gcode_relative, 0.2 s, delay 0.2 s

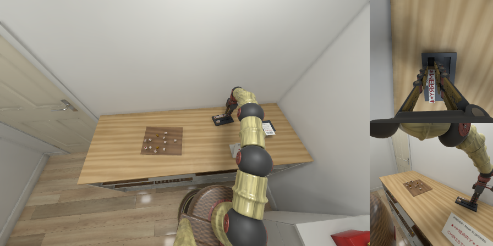R 839 19 892, 0 0 -100, -85 -52 0, 19. Base. Camera 51 210 1833, 53 14 -84, 26 -96 0

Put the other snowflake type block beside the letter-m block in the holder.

G91 G1 X0.0 Y0.0 Z0.0 A0.0 B0.0 C0.0 S34.2
